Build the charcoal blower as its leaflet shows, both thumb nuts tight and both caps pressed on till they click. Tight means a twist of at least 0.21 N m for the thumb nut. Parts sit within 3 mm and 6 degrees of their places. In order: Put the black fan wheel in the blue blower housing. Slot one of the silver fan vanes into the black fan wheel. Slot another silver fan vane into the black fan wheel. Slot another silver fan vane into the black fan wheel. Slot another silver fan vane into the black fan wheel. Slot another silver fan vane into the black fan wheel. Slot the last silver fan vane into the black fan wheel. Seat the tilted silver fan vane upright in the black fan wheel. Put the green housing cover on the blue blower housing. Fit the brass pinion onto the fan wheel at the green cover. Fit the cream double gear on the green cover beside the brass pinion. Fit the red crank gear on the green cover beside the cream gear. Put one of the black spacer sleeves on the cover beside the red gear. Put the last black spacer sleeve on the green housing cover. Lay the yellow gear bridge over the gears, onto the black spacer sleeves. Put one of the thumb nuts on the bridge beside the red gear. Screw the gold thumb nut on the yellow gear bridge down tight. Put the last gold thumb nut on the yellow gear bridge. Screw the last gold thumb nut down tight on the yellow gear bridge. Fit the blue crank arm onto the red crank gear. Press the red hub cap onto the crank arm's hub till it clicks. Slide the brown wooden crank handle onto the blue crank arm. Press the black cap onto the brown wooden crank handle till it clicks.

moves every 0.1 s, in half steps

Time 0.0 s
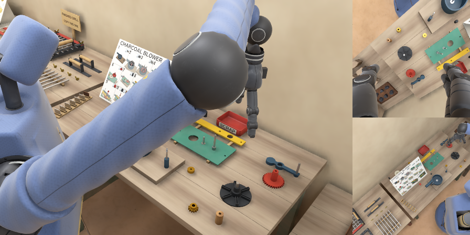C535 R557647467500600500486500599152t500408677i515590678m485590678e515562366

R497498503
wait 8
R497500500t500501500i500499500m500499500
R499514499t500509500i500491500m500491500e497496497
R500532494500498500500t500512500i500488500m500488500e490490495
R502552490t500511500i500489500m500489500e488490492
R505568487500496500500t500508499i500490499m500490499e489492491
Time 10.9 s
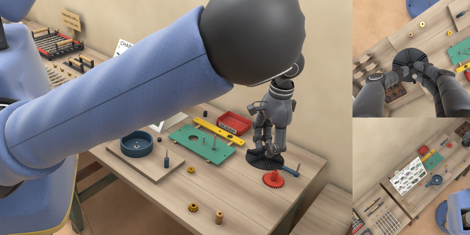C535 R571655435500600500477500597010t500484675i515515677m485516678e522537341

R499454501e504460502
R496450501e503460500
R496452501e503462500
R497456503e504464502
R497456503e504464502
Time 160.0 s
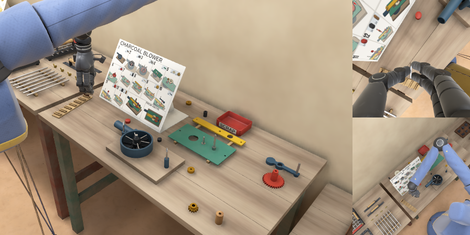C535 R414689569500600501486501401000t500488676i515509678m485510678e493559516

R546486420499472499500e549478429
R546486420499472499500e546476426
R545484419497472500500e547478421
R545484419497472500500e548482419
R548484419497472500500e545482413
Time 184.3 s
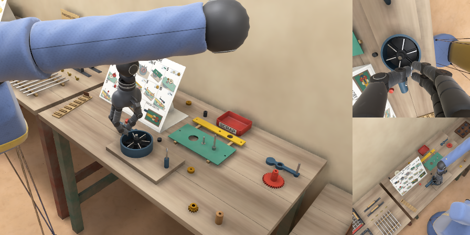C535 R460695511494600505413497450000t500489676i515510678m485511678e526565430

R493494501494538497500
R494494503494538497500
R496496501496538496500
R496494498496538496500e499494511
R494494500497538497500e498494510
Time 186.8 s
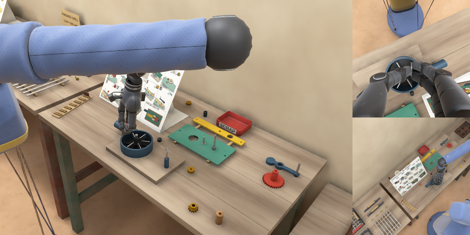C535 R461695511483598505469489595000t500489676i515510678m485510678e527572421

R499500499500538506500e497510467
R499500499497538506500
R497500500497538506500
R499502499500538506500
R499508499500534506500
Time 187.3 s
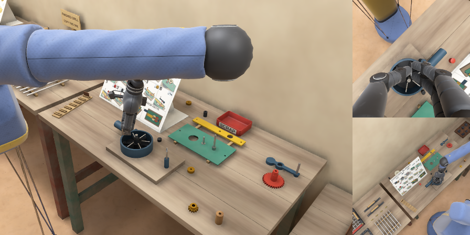C535 R461696511481598510501490600000t500489676i515510678m485510678e527574415

R501512499498526504500
R501518501500514503500t500505498i500495498
R499524501t500504498i500496498m500495498
R497524500e500514497
R497516500m500496498
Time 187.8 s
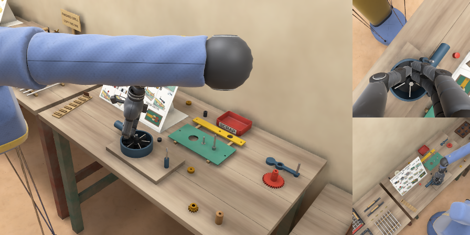C535 R462702510479597511513491599000t500489676i515510678m485510678e527579413

R497506500i500497499
hold
R497498500
hold
R497498500499502499500
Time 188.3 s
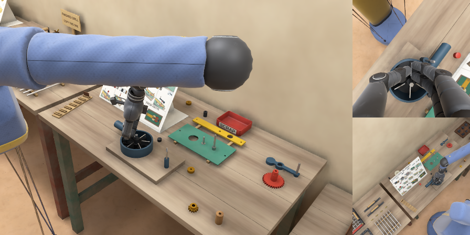C535 R462703510480597512513491599000t500489676i515510678m485510677e527579413

hold
hold
hold
R499498501501498499500
R500500503501496499500
R500502503
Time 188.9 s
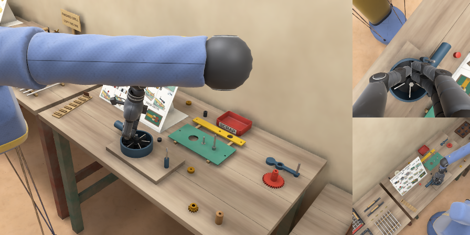C535 R462703511481597512512491599000t500489676i515510678m485510677e527579413

R498502504500498500500
R497502503
R497502500
R499504499
R497504500
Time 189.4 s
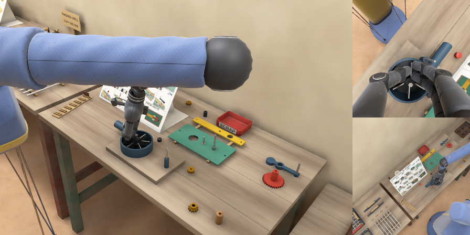C535 R462704511480597512512491599000t500489676i515510678m485510677e527580414

R497502500
R499502501
hold
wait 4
R497498500
R497500500
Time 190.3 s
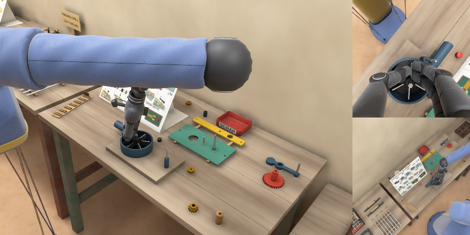C535 R462705511480597512512491599000t500489676i515510678m485510677e528581414

hold
R497500500
R497502500
hold
R497502500
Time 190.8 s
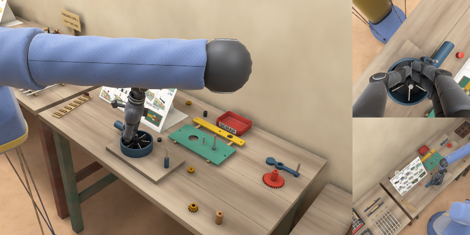C535 R462706511480597512512491599000t500489676i515510678m485510677e528582414

hold
R497500500
R499500501
hold
R497500500
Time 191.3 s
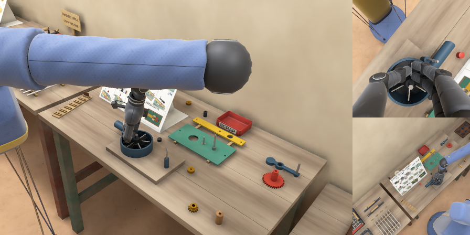C535 R462707511480597512512491599000t500489676i515510678m485510677e528582414

hold
hold
Ri500495498
hold
Rt500503499i500498499m500498499
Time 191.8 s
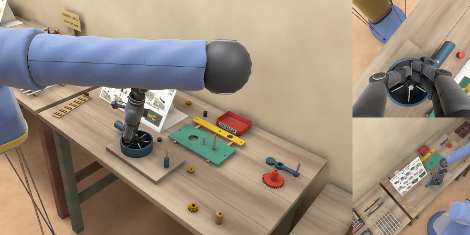C535 R462707511480597512511490599000t500489676i515510678m485510677e528582414

Rt500501500i500501500m500499500
Rt500498500i500502500m500502500
hold
hold
hold
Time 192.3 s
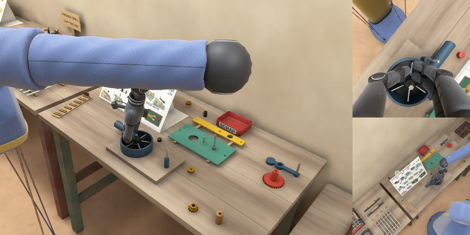C535 R462707511480597512512491599002t500487676i515512678m485511677e528582414

hold
Rm500501500
hold
hold
R497492500m500501501
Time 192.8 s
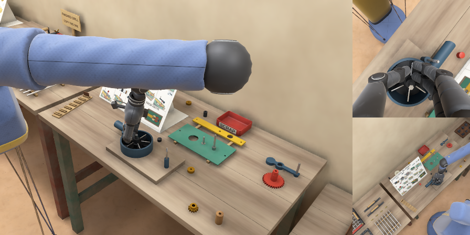C535 R462707511480597512512491599003t500487676i515512678m485512677e528582414

R497486500m500502501
R497480500t500499500i500501500m500501500
R496474501m500499500
R497472503500496497500m500499500
R497474503497492494500e501476510
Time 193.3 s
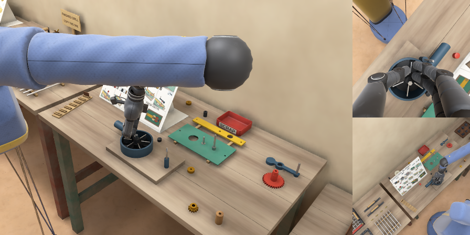C535 R462702511481598511510490599004t500486676i515513678m485512678e527580414

R496476501496486490500m500501500e500470530
R496476501495482488500m500501500
R494476503494480487500
R496476501494480487500
R496476501494480487500
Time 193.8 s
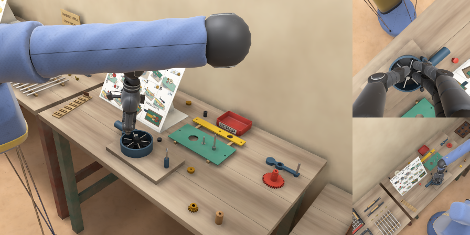C535 R462696511490599505492494600005t500486676i515513678m485513678e527571424

R496478501494480487500
R496480501494482487500
R496482501495486488500
R496486501498490491500
R496488501497492494500
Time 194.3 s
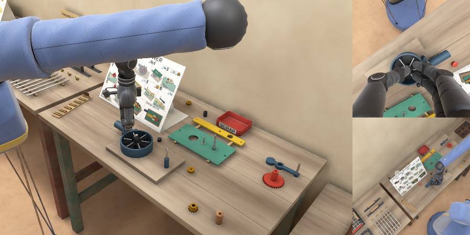C535 R462692511499600501479499598005t500486676i515513678m485513678e526565435

hold
R497496500499498499500
hold
hold
hold
R503494503500492500500t500491500i500509500m500508500
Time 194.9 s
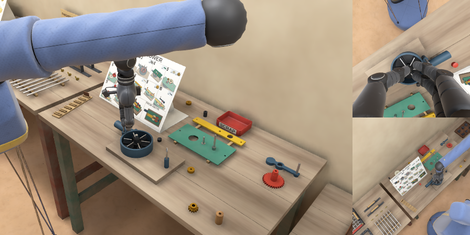C535 R462692511500600500477500597005t500486676i515513678m485513678e526564437

R511490503500484500500t500482500i500517500m500517500
R520484504500476500500t500476500i500524500m500524500e500488476
R522482504500470500500t500473500i500527500m500527500e498484474
R528478504500464500500t500473500i500528500m500528500
R531478504500462500500t500473500i500528500m500528500
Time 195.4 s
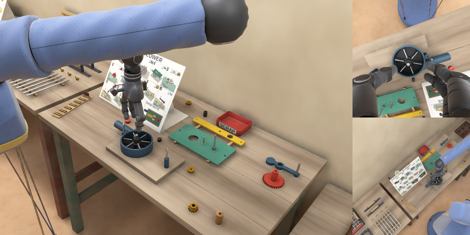C535 R469688512500600500452500588076t500449677i515548679m485548678e526561432

R532478506500462500500t500475500i500528500m500528500
R532480506500462500500t500473500i500525500m500528500
R534482507500462497500t500482500i500520499m500520500e498488477
R534484507500462497500t500488499e498488480
R535486506499462499500t500494499e498492480
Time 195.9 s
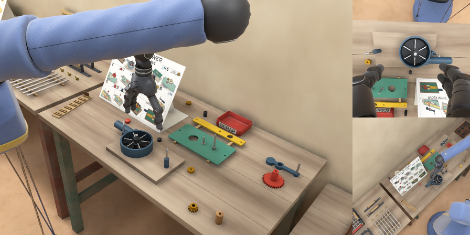C535 R478683514500600500425500566139t500419677i515580678m485581679e525558427

R539488505500460500500e498496474
R541492506500462500500t500498500e500498476
R544492506500462500500e499498482
R545496508499462499500t500501500
R546500506500462497500t500501500
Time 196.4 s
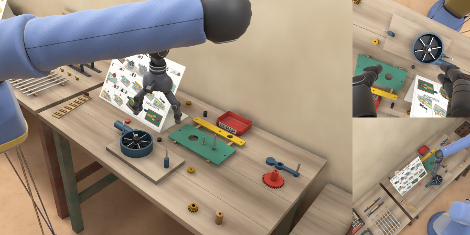C535 R490682515500600499406500535142t500417676i515581678m485581678e525556422

R546502506501462499500
R548500508500462500500
R548500508500462500500
R548502508500462497500e499498493
R548502505500462497500e497496494
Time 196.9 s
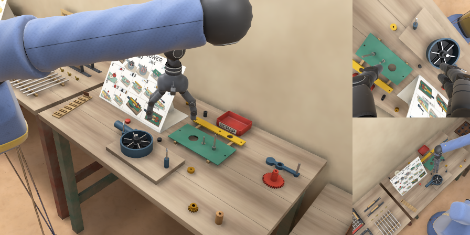C535 R504684517500600500400500500141t500417676i515581678m485581678e525557420

R546500506501462499500e499498496
R548500508500462500500
R549500506501462499500
R546504506500462497500
R546502506500462497500
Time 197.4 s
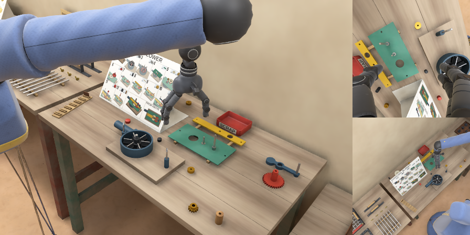C535 R517685519500600500406500465141t500417676i515581678m485581678e524556420

R542504508500462500500
R542506508500462500500e500500506
R545516505501462499500e499502511
R549526506500464497500
R545538508500468497500e508530515
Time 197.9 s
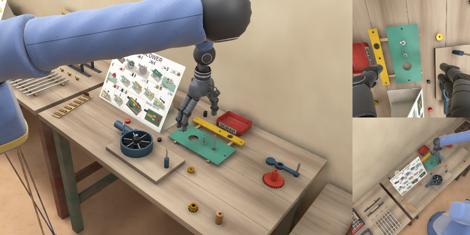C535 R530690521500600500424500436141t500417676i515581678m485581678e524556423

R537544504501472499500e513554505
R527540503501478499500e511552501
R517528501501484499500
R504512502
R499500501
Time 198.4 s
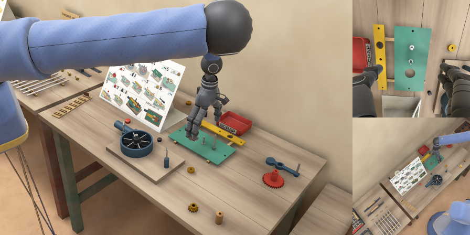C535 R536698521500600500434500425141t500417676i515581678m485581678e526564424

hold
R497498500
hold
hold
hold
R499504499t500501500i500499500
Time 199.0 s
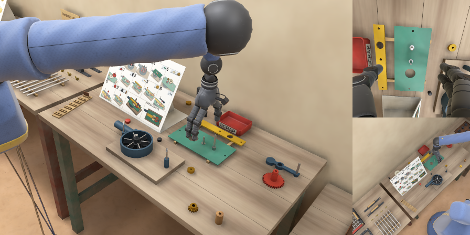C535 R536698521500600500434500425141t500417676i515581678m485581678e526564424

R502514496t500504501i500497501m500498500
R506528492t500502500i500499500
R508536490t500503501i500497501
R509542489t500499500i500501500m500501500
R509544489m500500499
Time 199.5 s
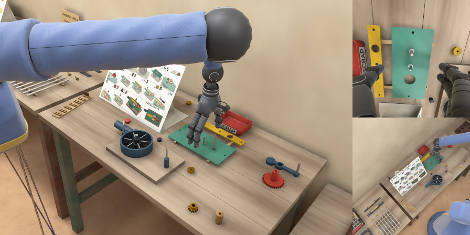C535 R538706519500600500434500425136t500420677i515579679m485579679e527569424

R505540493i500501499
R502534496
R500524500
R497516500m500501500
R497508500e500504508
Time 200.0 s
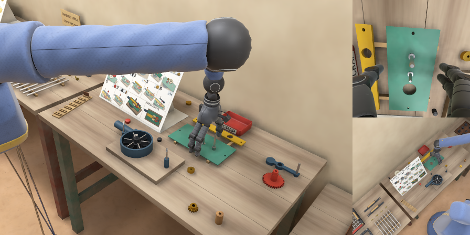C535 R539715518500600500434500425138t500419677i515579678m485579678e528574425

Re500500506
R497496500
hold
hold
hold
R497498500
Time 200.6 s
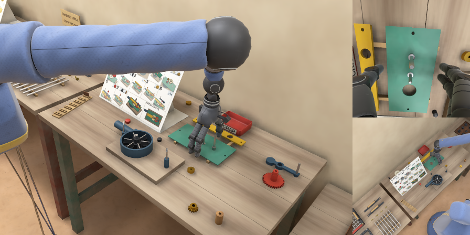C535 R539716518500600500434500425138t500419677i515580678m485580678e528574425

R497502500
R497504500
R497506500
R497506500
R497506500
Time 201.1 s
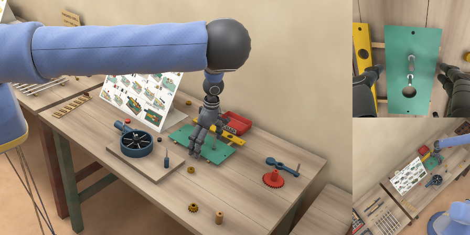C535 R539718518500600500434500425138t500419677i515580678m485580678e528575426

R496504501
hold
hold
hold
Rt500508499i500490500m500491500
Rt500512499i500487500m500487500
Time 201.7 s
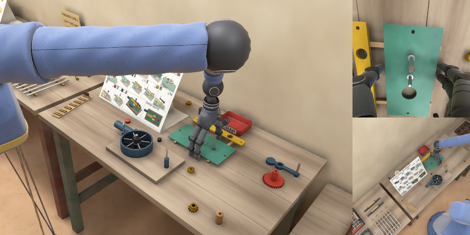C535 R539719518500600500434500425135t500420677i515578678m485578678e528576426

Ri500488500m500487500
Rt500496500i500499500m500499500
Rt500508503i500491502m500492502
Rt500521504i500482502m500483502
Rt500533503i500475502m500476502
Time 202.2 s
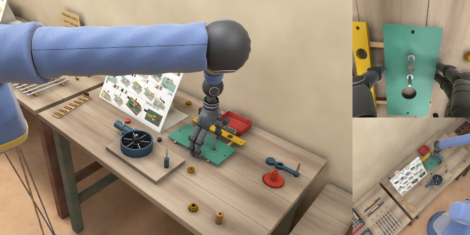C535 R539719518500600500434500425122t500425677i515570678m485570678e528576426

hold
Rt500533500i500473500m500474500
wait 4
R499496501
R497494500
R497490500
R497486500
R499482501
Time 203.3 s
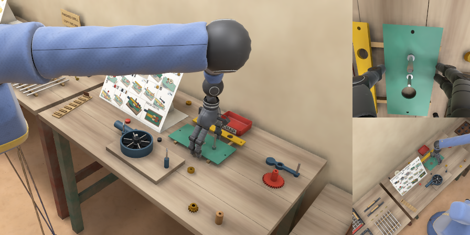C535 R539718518500600500434500425121t500425677i515569678m485569678e528575425

R499478501
R497476500
R496482498t500518498i500489500
R497482500t500478499i500519500m500518500
R497498500500500500500t500475499
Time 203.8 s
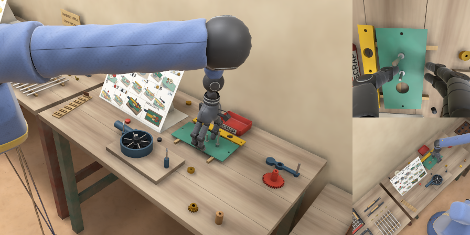C535 R539713518500600500434500425070t500455677i515547679m485548679e527573424

hold
R497502500m500507499
hold
hold
Ri500501500
R497498500
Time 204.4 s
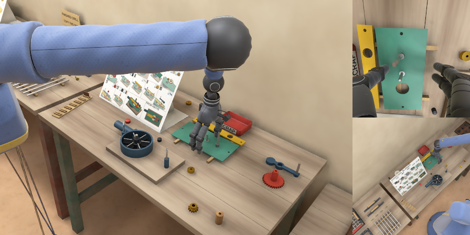C535 R539714518500600501434501425109t500433676i515565678m485565678e528573424

R497502500
R497504500
R497504500
R499504501
R497504500
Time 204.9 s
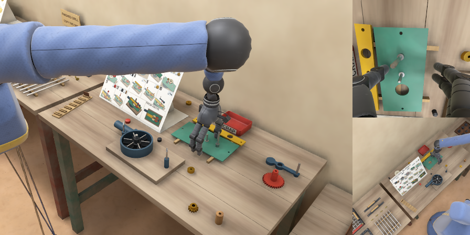C535 R539716518500600501434501425110t500433676i515565678m485565678e528574425

R496504501
R497496500
hold
hold
hold
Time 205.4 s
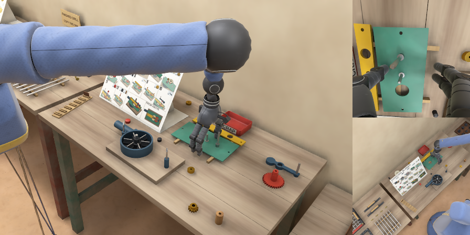C535 R539716518500600501434501425110t500433676i515565678m485565678e528575425

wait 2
R497498500
R497502500
hold
R497504500
R496504498
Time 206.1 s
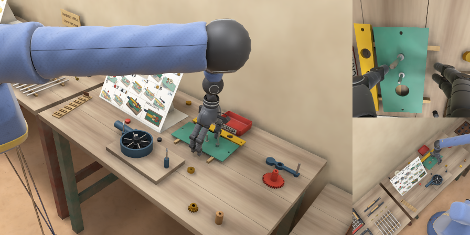C535 R539716518501600501434502425110t500433676i515565678m485565678e528575424

R494502497
R492502494t500501501
R490502492
R489500491t500503501
R488500490t500505501
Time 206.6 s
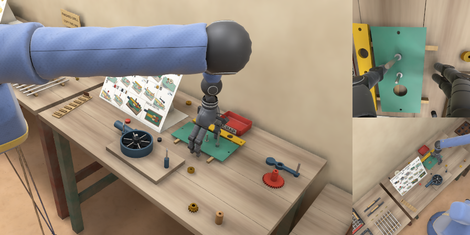C535 R538716517501600502434502425113t500429676i515565678m485565678e528575423

R488500490
R489500488t500506501
R489502488
R488502490t500506500
R488502490
